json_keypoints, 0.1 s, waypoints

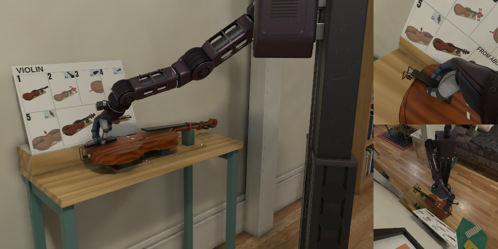R 616 46 912, 11 12 -99, 83 -56 2, 24, tips 13 21 104, 20 56 105, 5 58 105, -8 36 47, -18 35 43. Base. Camera 68 1067 1248, 23 -94 -24, -97 -24 -1
{"arm": {"points": [603.3, 31.2, 1030.8, 598.2, 58.2, 911.9, 634.2, 33.7, 912.8], "thumb": [13.2, 20.7, 104.1], "index": [20.2, 55.8, 105.0], "middle": [5.2, 57.7, 104.9], "ring": [-8.2, 35.9, 46.7], "little": [-18.5, 35.0, 42.8]}, "base": [0.0, 0.0, 0.000]}

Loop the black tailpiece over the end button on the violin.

{"arm": {"points": [594.1, 18.7, 1030.8, 594.9, 41.5, 912.1, 618.9, 25.3, 912.7], "thumb": [15.6, 46.6, 94.6], "index": [18.2, 42.2, 100.2], "middle": [5.2, 45.5, 100.3], "ring": [-8.3, 36.1, 46.3], "little": [-18.2, 35.1, 42.8]}, "base": [0.3, 0.2, 0.000]}
